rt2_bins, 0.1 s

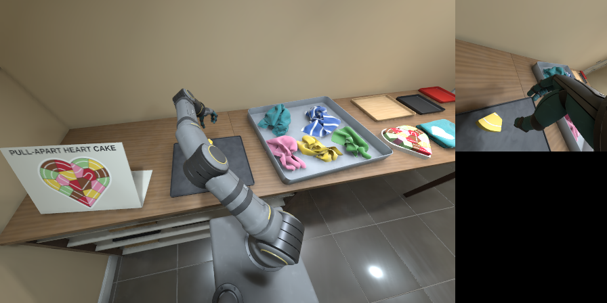R 601 140 167, 0 0 -100, 59 -81 0, 46, tips 12 10 105, 18 69 105, 3 69 106. Base. Head -10 52. Camera 14 146 679, 61 -11 -79, -17 -98 0

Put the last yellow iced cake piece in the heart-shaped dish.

0 127 129 122 128 128 128 108 128 128 128 128 128 128 128 128 128 128 128 128 128 128
